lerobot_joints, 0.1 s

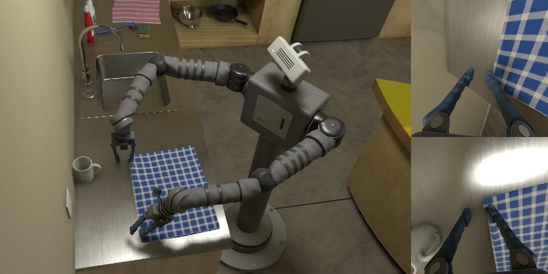R joints 99 56 -109 81 -113 96 121, 580 -433 29, 0 -1 -100, -79 61 0, 44. L joints 79 -8 -72 32 -128 59 -107, 800 -119 44, 50 -40 -77, -60 47 -64, 30. Camera 1343 523 1567, -55 -38 -75, -64 76 8
{"right_j1.pos": 99.3, "right_j2.pos": 56.4, "right_j3.pos": -108.8, "right_j4.pos": 80.8, "right_j5.pos": -112.7, "right_j6.pos": 96.2, "right_j7.pos": 121.4, "right_grip.pos": 35, "left_j1.pos": 78.6, "left_j2.pos": -7.9, "left_j3.pos": -71.8, "left_j4.pos": 31.7, "left_j5.pos": -127.8, "left_j6.pos": 58.9, "left_j7.pos": -106.6, "left_grip.pos": 24}

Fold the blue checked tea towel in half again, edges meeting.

{"right_j1.pos": 99.3, "right_j2.pos": 56.5, "right_j3.pos": -108.8, "right_j4.pos": 80.9, "right_j5.pos": -112.7, "right_j6.pos": 96.1, "right_j7.pos": 121.6, "right_grip.pos": 35, "left_j1.pos": 78.5, "left_j2.pos": -7.7, "left_j3.pos": -71.9, "left_j4.pos": 32.2, "left_j5.pos": -128.0, "left_j6.pos": 58.9, "left_j7.pos": -106.1, "left_grip.pos": 24}
